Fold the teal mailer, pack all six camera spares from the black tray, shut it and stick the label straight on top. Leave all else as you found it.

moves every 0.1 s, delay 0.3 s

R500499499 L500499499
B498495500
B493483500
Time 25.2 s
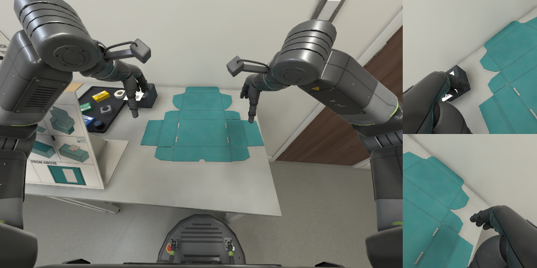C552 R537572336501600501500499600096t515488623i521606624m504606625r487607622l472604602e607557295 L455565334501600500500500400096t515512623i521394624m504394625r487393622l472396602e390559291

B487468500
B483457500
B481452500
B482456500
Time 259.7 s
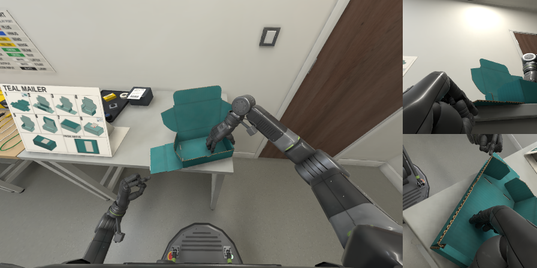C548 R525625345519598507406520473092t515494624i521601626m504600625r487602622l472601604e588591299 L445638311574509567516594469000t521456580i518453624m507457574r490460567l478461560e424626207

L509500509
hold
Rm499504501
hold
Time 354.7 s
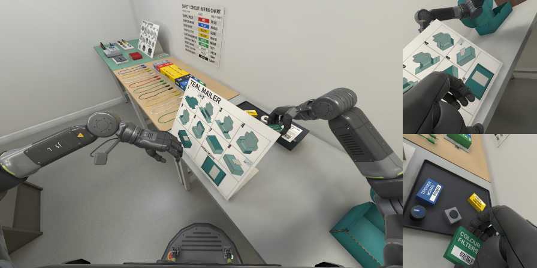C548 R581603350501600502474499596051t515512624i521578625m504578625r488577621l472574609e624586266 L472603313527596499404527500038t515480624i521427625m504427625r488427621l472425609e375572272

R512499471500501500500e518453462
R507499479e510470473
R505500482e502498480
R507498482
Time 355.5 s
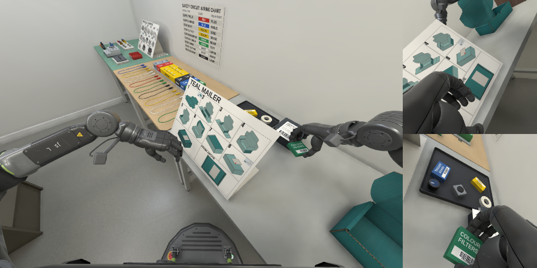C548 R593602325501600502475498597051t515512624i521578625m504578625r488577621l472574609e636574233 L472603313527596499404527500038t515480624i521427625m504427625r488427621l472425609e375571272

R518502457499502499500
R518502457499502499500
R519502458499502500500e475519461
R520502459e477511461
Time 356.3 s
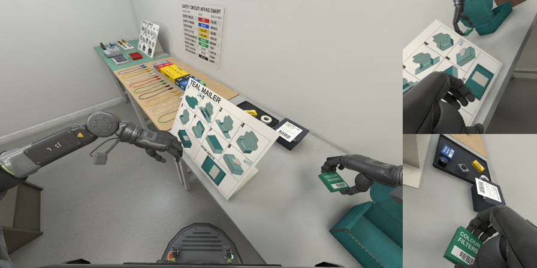C548 R607604294501600502479498598051t515512624i521578625m504578625r488577621l472574609e619598207 L472603313527596499404527500038t515480624i521427625m504427625r488427621l472425609e375572272

R529506461
R532508460
R530509464
R524507472
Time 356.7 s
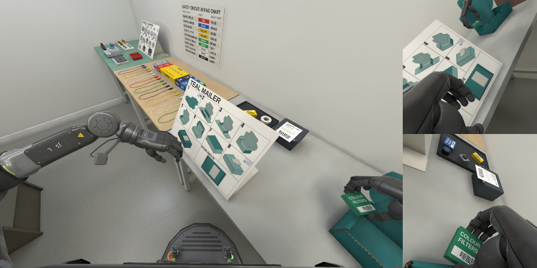C548 R619605276501600502480498598051t515512624i521578625m504578625r488577621l472574609e607602194 L472603313527596499404527500038t515480624i521427625m504427625r488427621l472425609e375572272

R514504484
hold
hold
R500499501
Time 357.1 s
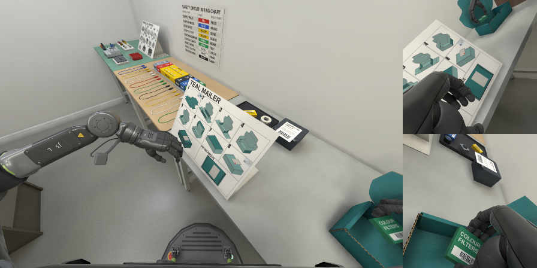C548 R630609263501600502480498598051t515512624i521578625m504578625r488577621l472574609e601603189 L472603314527596499404527500038t515480624i521427625m504427625r488427621l472425609e375572272

hold
hold
hold
R499499502
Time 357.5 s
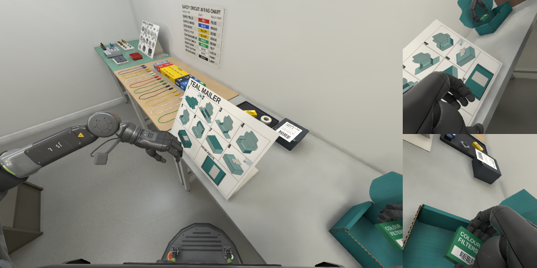C548 R630609262501600501480499598051t515512624i521578625m504578625r488577621l472574609e601602188 L472603314527596499404527500038t515480624i521427625m504427625r488427621l472425609e375572272

R498499503
R498499503
hold
Rt501516499m499497500r500498500
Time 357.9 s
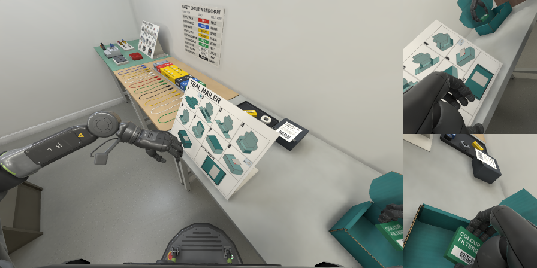C548 R630609262501600501480499598051t515512624i521578625m504578625r488577621l472574609e602602189 L472603314527596499404527500038t515480624i521427625m504427625r488427621l472425609e375572272

hold
hold
R499509499
R498518496500499500500
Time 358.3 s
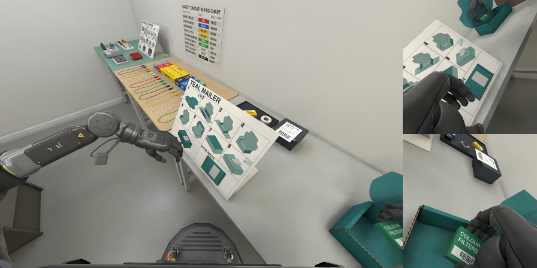C548 R630609263501600501480499598051t515512624i521578625m504578625r488577621l472574609e602603189 L472603314527596499404527500038t515480624i521427625m504427625r488427621l472425609e375572272

R498525496
R498526498500499500500
R499527500
R499525501
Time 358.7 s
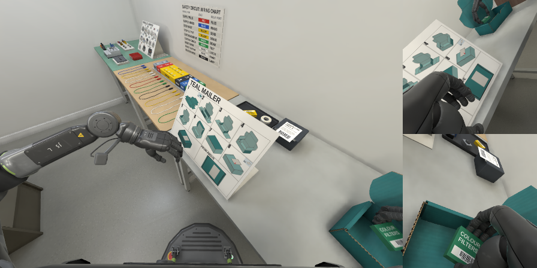C548 R630614261501600501479499598051t516512625i521578625m503578625r488577622l472574609e599604188 L472603314527596499404527500038t515480624i521427625m504427625r488427621l472425609e375572272

R500522501
R500517501t500511499i500493499r500498500
R500509501t500504500i500498500m500499500r500499500
R500503501t500499500i500501500m500501500r500501500l500501500
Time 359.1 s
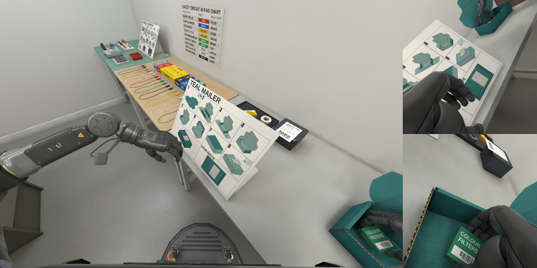C548 R629624261501600501479499598051t516512625i521578625m503578625r488577622l472574609e593607187 L472603314527596499404527500038t515480624i521427625m504427625r488427621l472425609e375572272

Rt500499500i500501500m500502500r500502500l500502500
Rt500499500i500502500m500502500r500503500l500503500
Rt500498500i500502500m500503500r500503500l500503500
Rt500495500i500506500m500506500r500507500l500506500
Ri500507500m500507500r500507500l500513500
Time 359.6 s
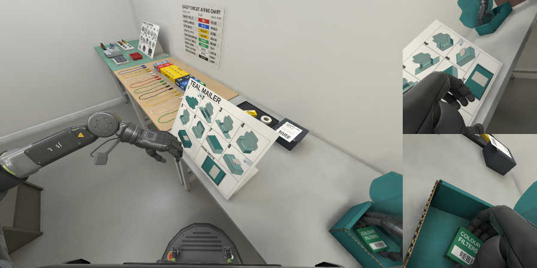C548 R630628261501600501479499598054t516510625i521580625m503579626r488579622l472575609e591608187 L472603314527596499404527500038t515480624i521427625m504427625r488427621l472425609e375572272

Rt500497500i500505500m501505500
Rt499500500
Rr500501500
Rt500501500
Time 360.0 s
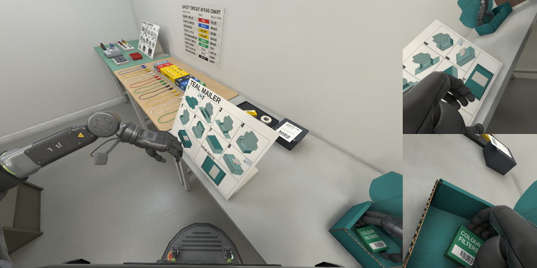C548 R630628261501600501479499598066t515506625i521587625m503587626r488587622l472589609e591609187 L472603314527596499404527500038t515480624i521427625m504427625r488427621l472425609e375572272

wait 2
R500489501
R500478501
R500469501
R499467501
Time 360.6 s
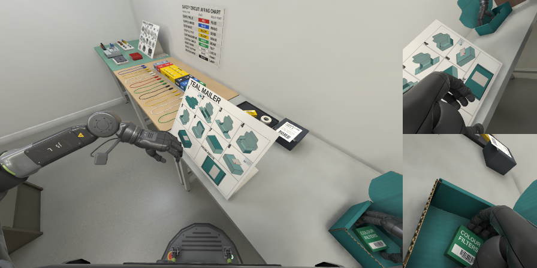C548 R630628261501600501479499598066t515506625i521587625m504587626r488588622l472590609e591609187 L472603314527596499404527500038t515480624i521427625m504427625r488427621l472425609e375572272

R498467501
R496468503
R492475508500497500500
R487482515500494500500t500497500i500503500m500503500r500504500l500502499
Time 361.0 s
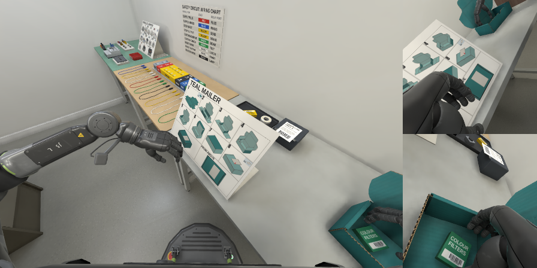C548 R630614261501600501479499598066t515506625i521587625m504587626r488588622l472590609e598604187 L472603314527596499404527500038t515480624i521427625m504427625r488427621l472425609e375572272

R477488528501488499500t500496500i500505500m500504500r500505500l500503499
R469491538501484499500t500497500i500503500m500503500r500503500
R465493543501485498500t500496500i500504500m500504500r500504500l500505498
R467496543501490498500
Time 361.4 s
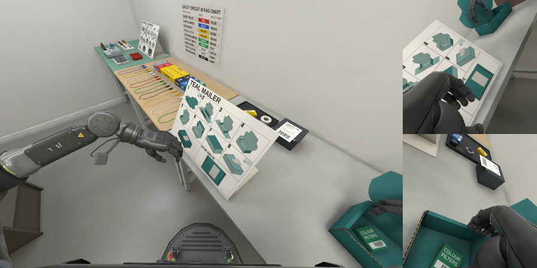C548 R625606267501600502471499596071t515504625i521590625m504590626r488591622l473590609e604601190 L472603314527596499404527500038t515480624i521427625m504427625r488427621l472425609e375572273

R471497543503495499500r500502500
R474498543503498499500t500497500i500503500m500503500r500503500l500504498
R478499544504499500500
R481499545504499500500
